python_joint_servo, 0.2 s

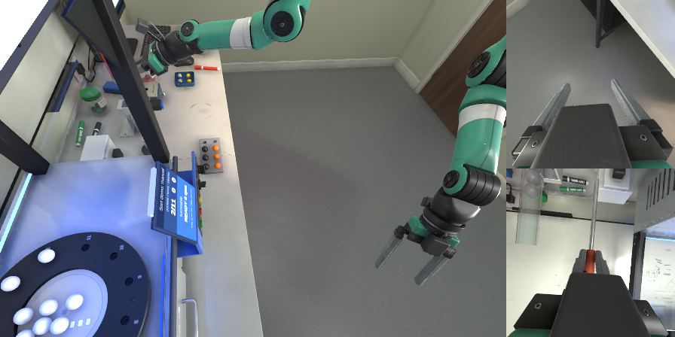R joints 81 2 74 58 -24 114, 159 -648 331, 47 -77 -42, 85 53 -1, 17. L joints 0 -6 78 0 -43 0, 329 200 199, 48 0 -88, 0 -100 0, 80. Torso joints 548. Base. Camera 566 -114 760, -53 -15 -83, -37 93 7
right.servo_j([1.406, 0.036, 1.299, 1.010, -0.416, 1.994])
right.gripper.move(0.017)
left.servo_j([0.000, -0.110, 1.359, 0.001, -0.748, -0.001])
left.gripper.move(0.080)
torso.move(0.548)
base.move(0.000, 0.000, 0.000)

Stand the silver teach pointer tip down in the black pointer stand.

right.servo_j([1.407, 0.037, 1.291, 1.024, -0.413, 1.979])
right.gripper.move(0.000)
left.servo_j([0.000, -0.108, 1.350, 0.001, -0.742, -0.001])
